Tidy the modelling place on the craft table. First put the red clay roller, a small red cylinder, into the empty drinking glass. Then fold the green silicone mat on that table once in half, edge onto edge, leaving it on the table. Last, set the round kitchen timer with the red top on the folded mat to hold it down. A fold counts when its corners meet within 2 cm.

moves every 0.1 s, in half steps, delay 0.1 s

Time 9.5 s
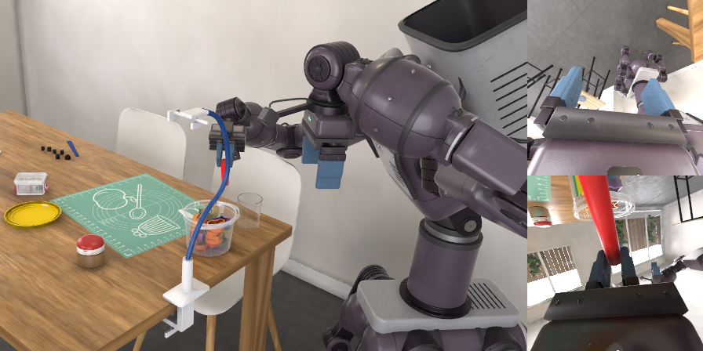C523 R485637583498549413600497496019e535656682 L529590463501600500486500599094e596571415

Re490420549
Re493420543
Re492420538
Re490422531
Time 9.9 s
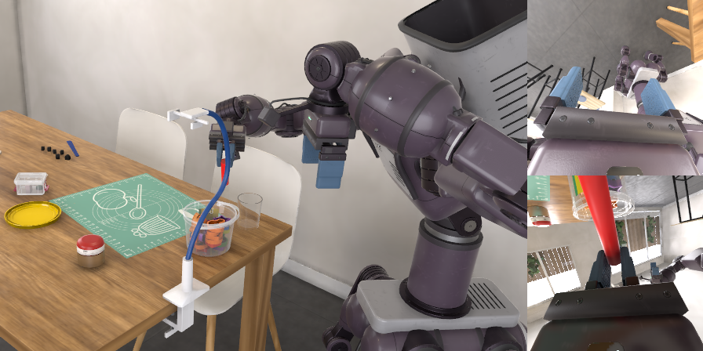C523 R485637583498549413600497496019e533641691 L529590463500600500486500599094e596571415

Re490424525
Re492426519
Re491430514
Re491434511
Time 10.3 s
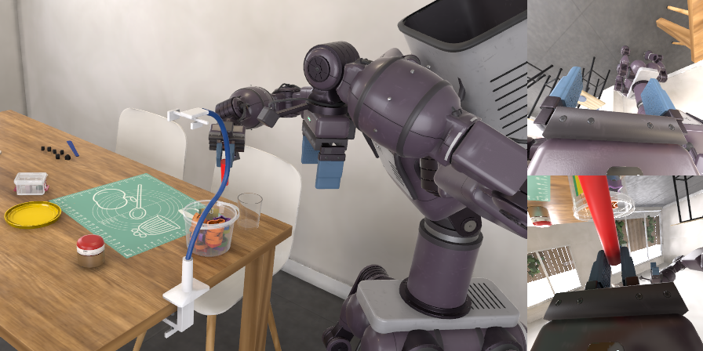C523 R485637583498549413600497496019e531626696 L529590463501600500486500599094e596571415

R500504500e491438508
Re492442504
Re493446502
Re493450499
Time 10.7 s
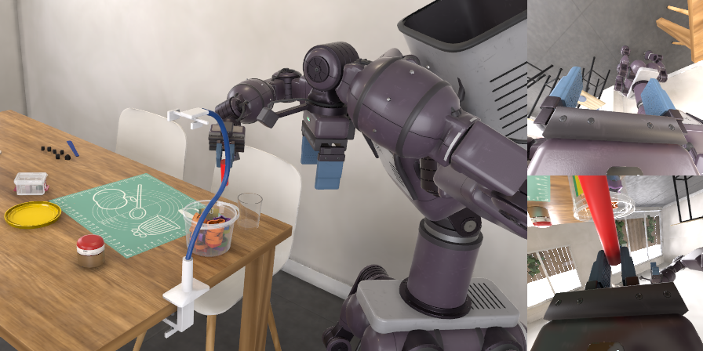C523 R485637583498549413600497496019e529613698 L528590463501600500486500599094e596571415

Re493454499
Re493456496
Re494458495
R502500501e494460492
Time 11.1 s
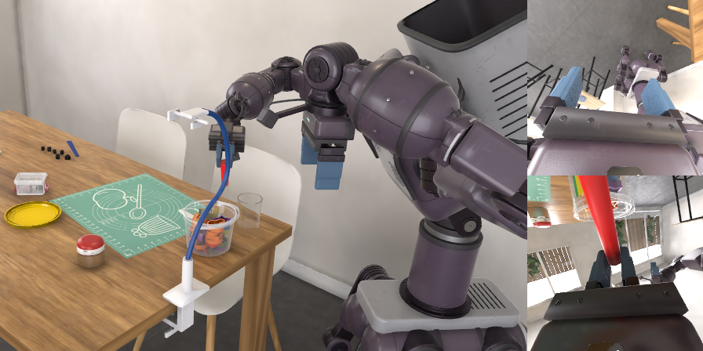C523 R484637582498549413600497496019e528603698 L528591463501600500486500599094e596571415

Re497472497
hold
hold
hold
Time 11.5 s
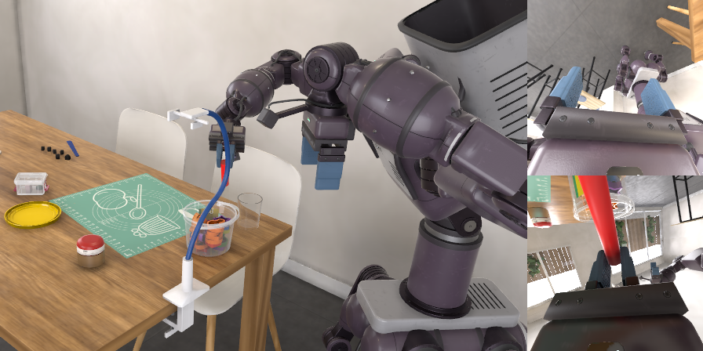C523 R485638583498549413600497496019e527597697 L528591463501600500486500599094e596571415

hold
R513500497493496499500
R527500496486490499500
R545498496477486499500
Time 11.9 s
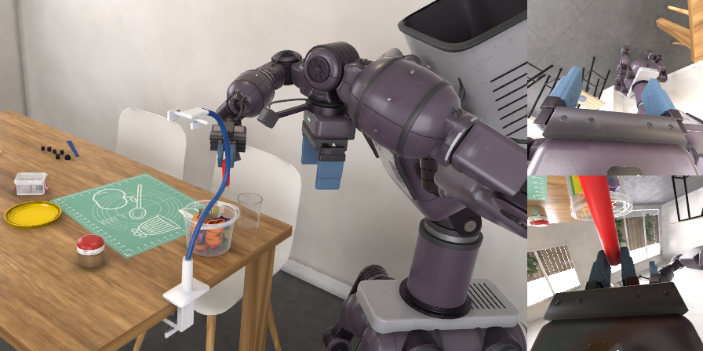C523 R486637582500546411600497498019e528598697 L528591463501600500486500599094e596571415

R556494495472482500500
R560494493469480500500
R558492493469480500500
R549494494476484501500
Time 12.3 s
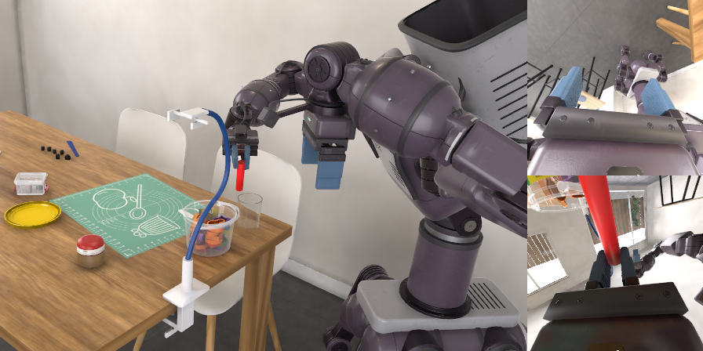C523 R497636581511528405599498511019e532606700 L529591463501600500486500599094e596571415

R534496497482490500500
R518498497490494500500
R506500499
hold
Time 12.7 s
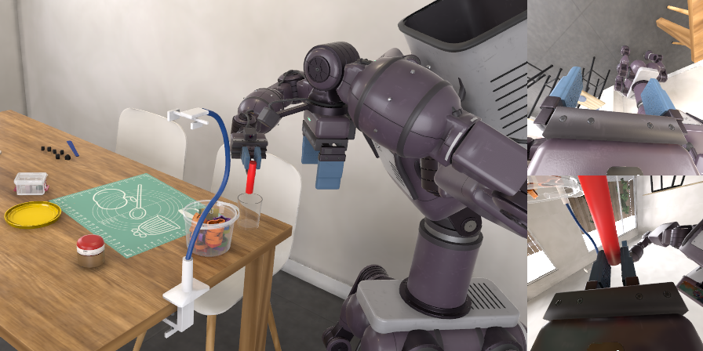C523 R503635581518517403598500518019e535614702 L528591463501600500486500599094e596571415

R500500500
R500504500e499492502
R499518504
R498536509
R499558507
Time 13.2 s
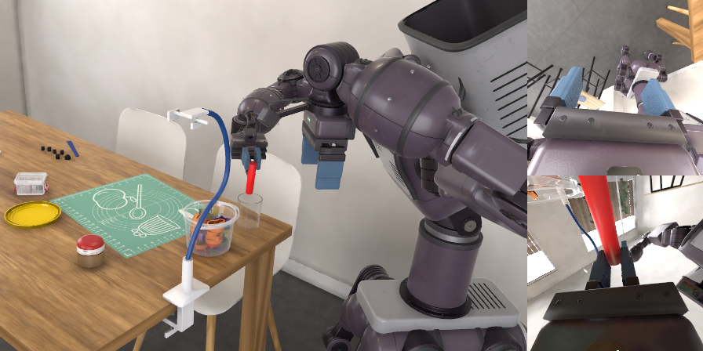C523 R503636581518517403598500518019e535614702 L528591463501600500486500599094e596571415

R499572504
R500574500
R500566500
R500546500
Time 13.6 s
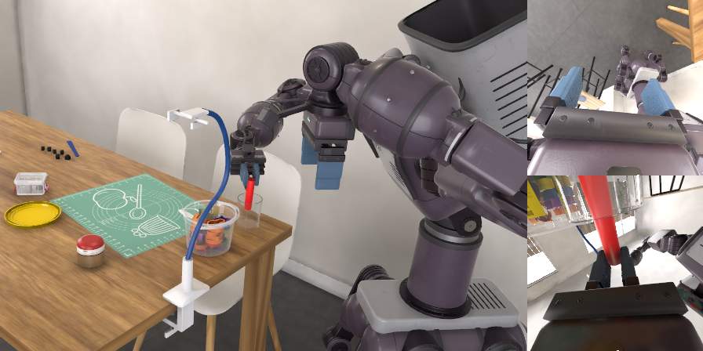C523 R503650582518517403598500518019e536623701 L528591463501600500486500599094e596571415

R502532501500500500515
R500516500
hold
hold
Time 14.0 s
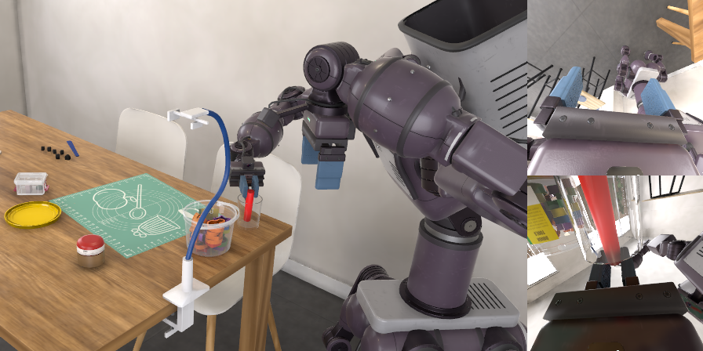C523 R503657582518517403598500518019e537628700 L528591463501600500486500599094e596571415

hold
hold
hold
hold
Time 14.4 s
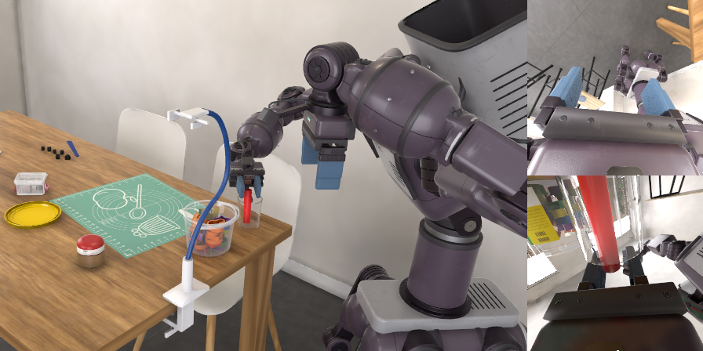C523 R503657582518517403598500518034e537628700 L528591463501600500486500599094e596571415

hold
hold
hold
hold
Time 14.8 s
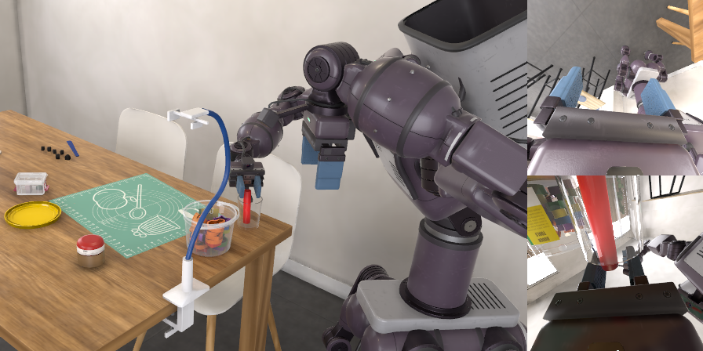C523 R503657582518517403598500518034e537628700 L528591463501600500486500599094e596571415

hold
hold
hold
R501480506
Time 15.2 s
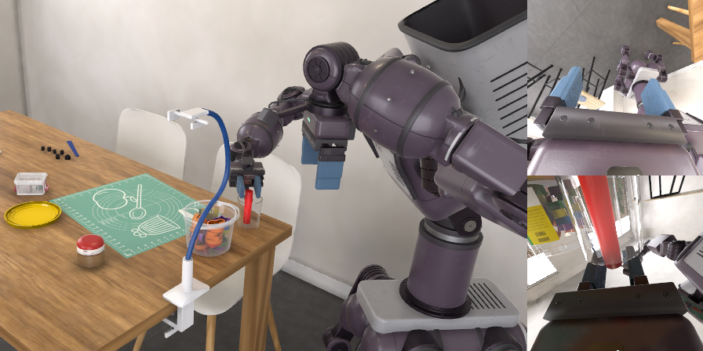C523 R503657582518517403598500518034e537628700 L528591463501600500486500599094e596571415

R497456510503500500500
R479438513509496502500
R461436512516492506500e471428497
R438458506524490509500e456438481
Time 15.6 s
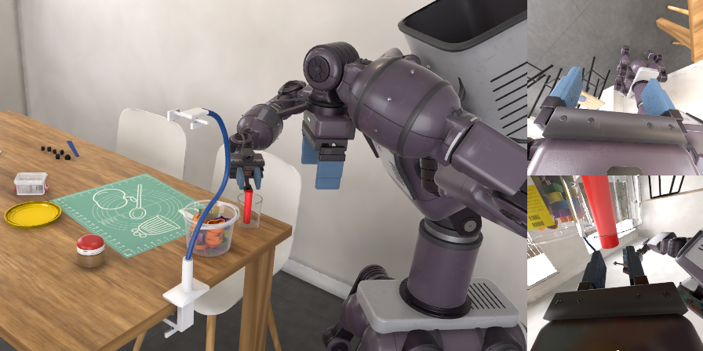C523 R502649583519519404598500519034e536621701 L529590463501600500486500599094e596571415

R426482499529488511500e444456467
R420498496533486514500
R417502496533484514526
R417502496534486515500
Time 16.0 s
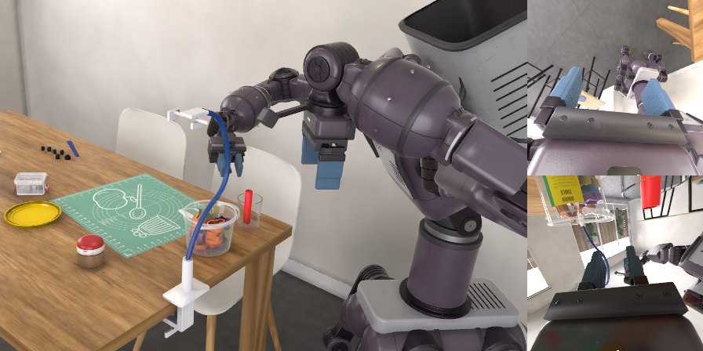C523 R488644584524539411596503527034e526611695 L528591463501600500486500599094e596571415

R417504496534486515500
R419504498534486515500
R419508498534486515500
R417508496533486517500e445480434
